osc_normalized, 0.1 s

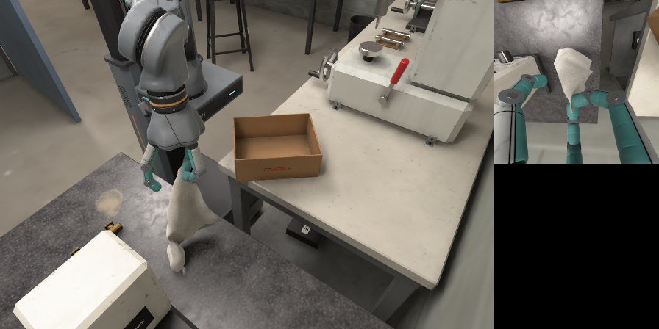R 533 -422 323, 13 -10 -99, 58 81 -1, 32, tips 0 -58 147, 5 -4 129, -7 -2 131. Camera 866 -655 771, -43 53 -73, 80 60 -3

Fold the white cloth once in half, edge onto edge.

[-0.071, -0.003, -0.066, 0.010, 0.015, 0.003, 0.55, 0.000, 0.000, 0.000, 0.000, 0.000, 0.000, 0.000, 0.000, 0.000]
